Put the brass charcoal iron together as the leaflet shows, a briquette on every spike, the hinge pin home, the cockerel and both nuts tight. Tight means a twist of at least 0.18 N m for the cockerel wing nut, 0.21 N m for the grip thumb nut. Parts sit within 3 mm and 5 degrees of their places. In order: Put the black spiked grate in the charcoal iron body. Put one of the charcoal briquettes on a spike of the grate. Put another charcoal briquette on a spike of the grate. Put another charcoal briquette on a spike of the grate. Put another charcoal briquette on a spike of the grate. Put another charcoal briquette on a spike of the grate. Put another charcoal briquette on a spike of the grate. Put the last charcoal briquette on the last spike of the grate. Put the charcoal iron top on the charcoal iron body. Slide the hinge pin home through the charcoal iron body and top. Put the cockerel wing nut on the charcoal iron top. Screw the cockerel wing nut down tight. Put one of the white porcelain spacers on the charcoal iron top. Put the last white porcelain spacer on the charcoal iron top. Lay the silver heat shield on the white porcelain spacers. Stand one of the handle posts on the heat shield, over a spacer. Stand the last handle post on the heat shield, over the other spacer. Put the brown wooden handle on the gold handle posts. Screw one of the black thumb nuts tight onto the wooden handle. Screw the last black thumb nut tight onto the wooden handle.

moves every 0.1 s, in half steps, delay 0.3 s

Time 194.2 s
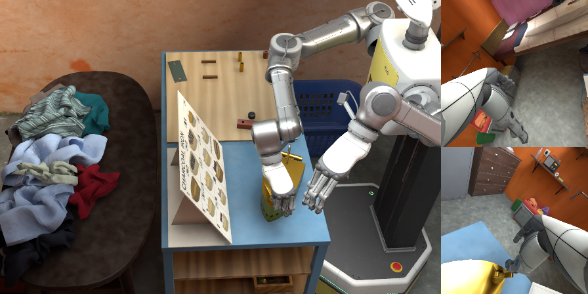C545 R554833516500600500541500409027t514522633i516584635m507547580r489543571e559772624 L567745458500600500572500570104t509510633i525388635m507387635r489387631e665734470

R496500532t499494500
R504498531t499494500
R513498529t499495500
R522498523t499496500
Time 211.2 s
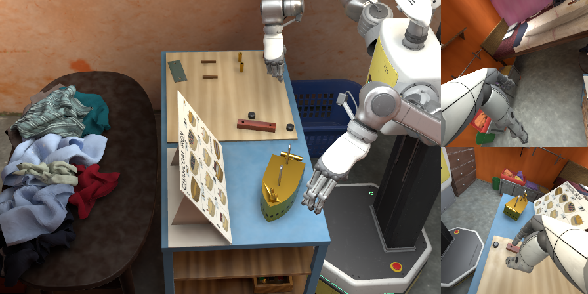C545 R563811649525596508485512402017t515528634i516574636m507547580r489543571e588748749 L566745457500600500572500570104t509510633i525388635m507387635r489387631e665733470

R509512591498460491500e522504512
R509524591500460492500
R511542592500460492500
R511560592497460493500
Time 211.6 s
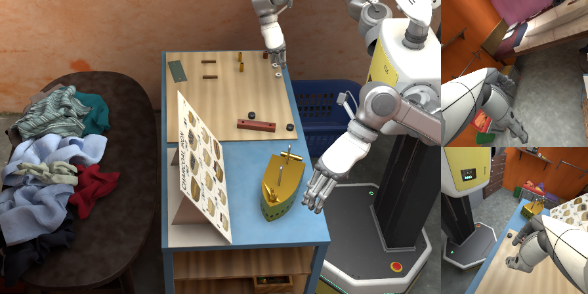C545 R565811668526596512514509401017t515528634i516574636m507547580r489543571e597749755 L566745457500600500572500570104t509510633i525388635m507387635r489387631e665733470

R509578589497460493500
R509590587499462494500
R508596573499468494500
R507592556501474496500
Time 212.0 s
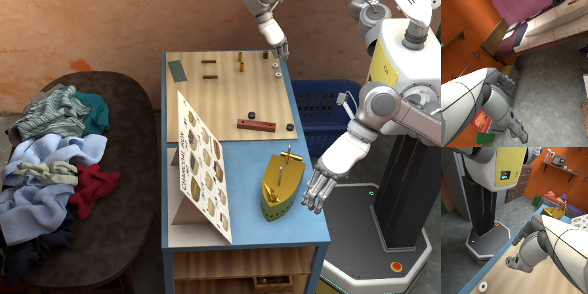C545 R566819686526595517541505409017t515528634i516574636m507547580r489543571e601752758 L566745457500600500572500570104t509510633i525388635m507387635r489387631e665734470

R507582538500482498500e482534497
R504568521502490500500e483524495
R502548509
R501528504
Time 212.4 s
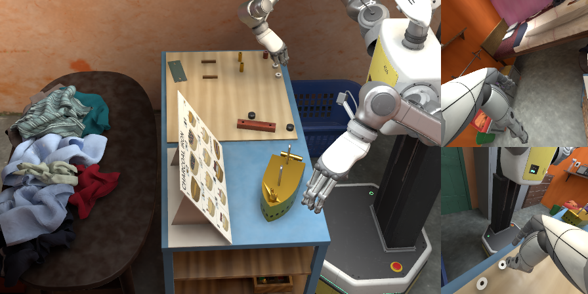C545 R568838702526594521561501420017t515528634i516574636m507547580r489543571e600760759 L566745458500600500572500570104t509510633i525388635m507387635r489387631e665734470

R502512502
R502504500
hold
hold
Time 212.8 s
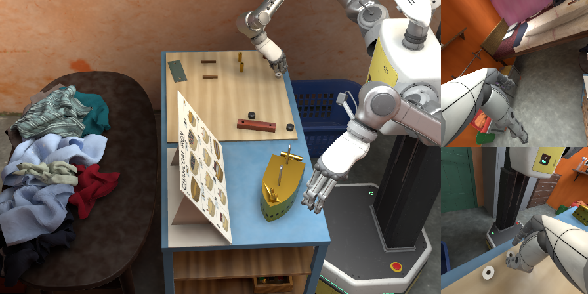C545 R568849705525594523564501423017t515528634i516574636m507547580r489543571e597764758 L566745458500600500572500570104t509510633i525388635m507387635r489387631e665734470

hold
hold
R502500500
R500500500
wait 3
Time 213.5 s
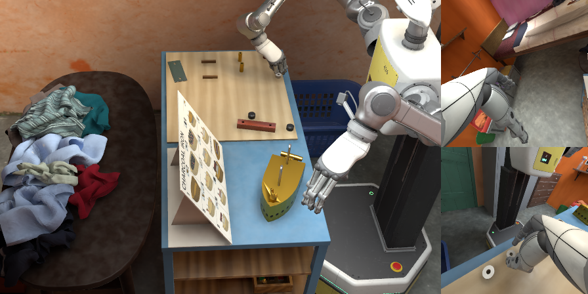C545 R568849705525594523564502423017t515528634i516574636m507547580r489543571e597764758 L566745458500600500572500570104t509510633i525388635m507387635r489387631e665734470

R504508499500498500500t500497500i500502500
R505516497
R505526497
R502528498
R502520500
